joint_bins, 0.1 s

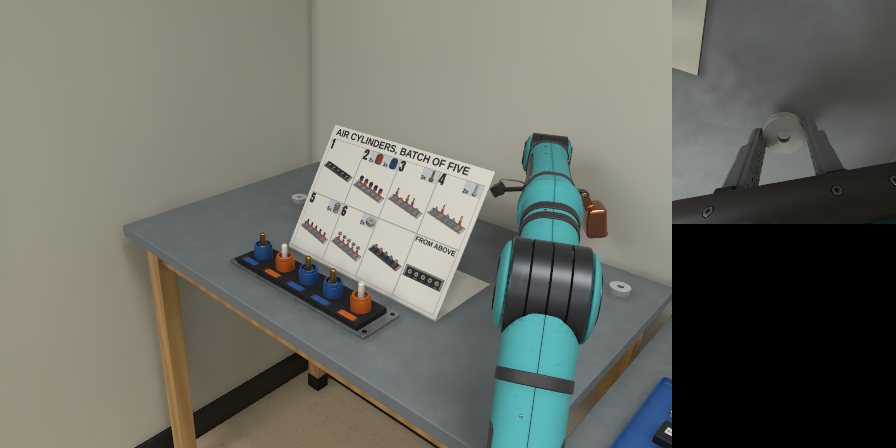R joints -50 31 65 1 84 85, 639 684 44, -2 1 -100, 58 81 0, 41. Base. Camera -196 -215 664, 35 83 -43, 92 -39 1

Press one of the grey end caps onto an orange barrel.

130 119 141 130 124 125 75 128 128 128
